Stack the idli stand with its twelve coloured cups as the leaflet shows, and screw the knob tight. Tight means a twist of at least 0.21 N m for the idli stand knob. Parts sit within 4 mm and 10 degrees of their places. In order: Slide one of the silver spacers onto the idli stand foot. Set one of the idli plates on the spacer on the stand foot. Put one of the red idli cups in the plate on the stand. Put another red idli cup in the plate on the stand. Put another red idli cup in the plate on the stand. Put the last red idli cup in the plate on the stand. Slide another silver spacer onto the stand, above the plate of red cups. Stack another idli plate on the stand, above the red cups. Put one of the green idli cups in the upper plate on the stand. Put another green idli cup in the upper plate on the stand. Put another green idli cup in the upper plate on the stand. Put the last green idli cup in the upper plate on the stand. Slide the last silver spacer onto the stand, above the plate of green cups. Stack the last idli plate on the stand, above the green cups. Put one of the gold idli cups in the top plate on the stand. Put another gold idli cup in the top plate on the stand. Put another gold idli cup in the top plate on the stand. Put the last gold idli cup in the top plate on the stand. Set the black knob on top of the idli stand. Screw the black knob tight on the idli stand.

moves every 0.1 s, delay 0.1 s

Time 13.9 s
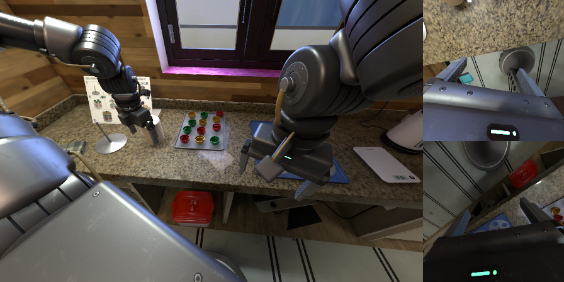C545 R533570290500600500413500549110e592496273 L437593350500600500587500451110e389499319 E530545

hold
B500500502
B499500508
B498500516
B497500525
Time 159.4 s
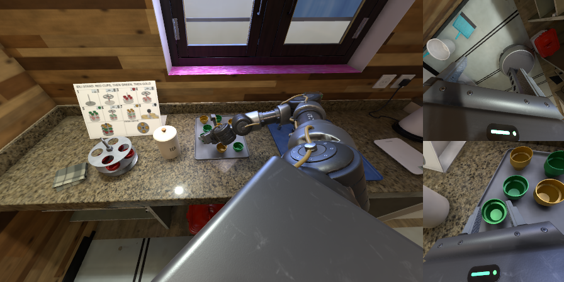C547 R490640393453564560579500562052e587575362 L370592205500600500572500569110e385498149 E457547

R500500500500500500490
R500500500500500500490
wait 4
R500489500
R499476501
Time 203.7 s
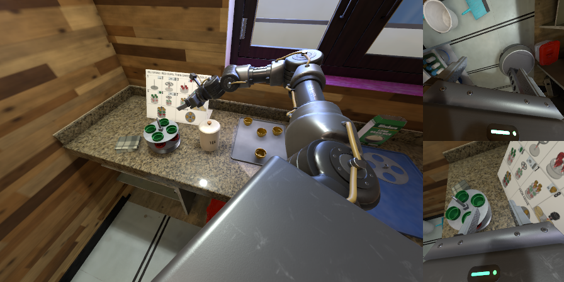C547 R465600410424556531538500593064e576544370 L370592205500600500572500569110e385498149 E457547

R560491501502519503500
R561494498502519503500
R562496497502519502500
R562500496502519502500
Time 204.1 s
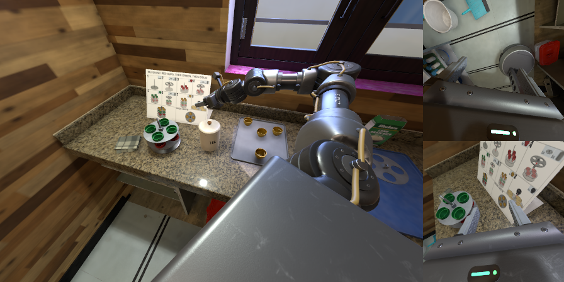C547 R490596410432552553562500579064e598549359 L370592205500600500572500569110e385498149 E457547

R562503495501520501500
R561505493501520501500
R561506491501520500500e531518465
R561510490500520500500
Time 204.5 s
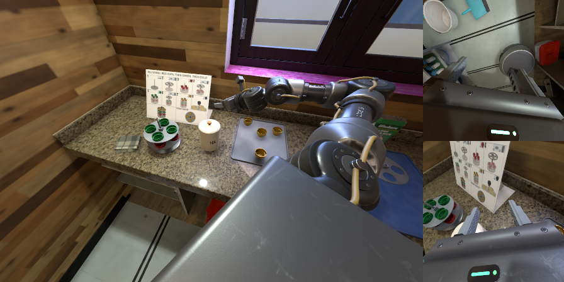C547 R516597408448549570581500559064e614555346 L370592205500600500572500569110e385498149 E457547

R560512490500520500500
R561516490499520499500
R560515490498520499500
R559517489498520499500e516509469
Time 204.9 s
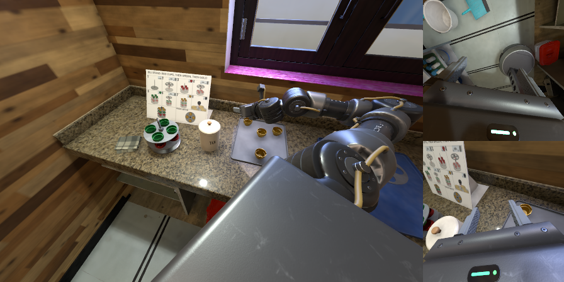C547 R541602404470549582594500534064e625562331 L370592205500600500572500569110e385498149 E457547

R558518489498520499500e514508471
R559520488497520499500e513505472
R560519489497520500500e511500472
R560517489497520500500e510499474
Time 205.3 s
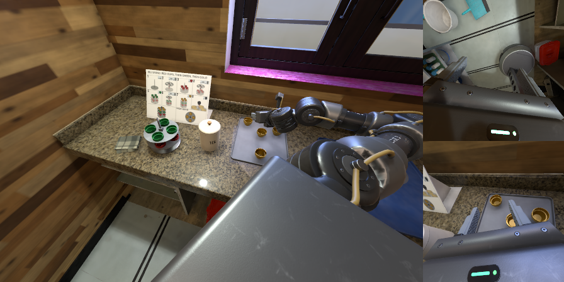C547 R565608399494552585600500507064e632565318 L370592205500600500572500569110e385498149 E457547

R559515488497520500500e508497478
R559515487498520500500e507493478
R560515486498520500500e507493478
R561514485497520500500e506494482
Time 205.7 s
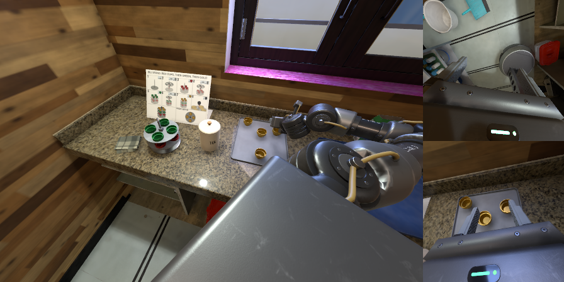C547 R589615395518555582598501479064e636564307 L370592205500600500572500569110e385498149 E457547

R561513484497520501500
R560514485498520501500
R559514485498520501500
R559513486497520501500e502496494
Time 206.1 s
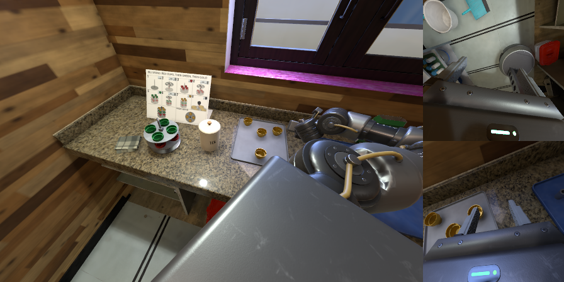C547 R614621389539558572588501452064e638562299 L370592205500600500572500569110e385498149 E457547

R559513485497520501500e502500494
R558514484498519502500e501501491
R558515483498519502500e501502492
R557515482498519502500e500505494
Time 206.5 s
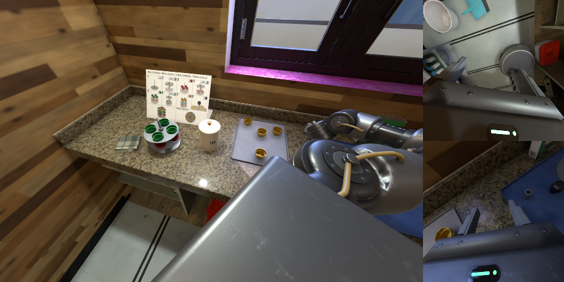C547 R639626383555561557571500430064e639561295 L370592205500600500572500569110e385498149 E457547

R552516483498518502500e500506498
R542515486499514501500e500505498
R531511491499509501500e499504499
R517506495500505500500
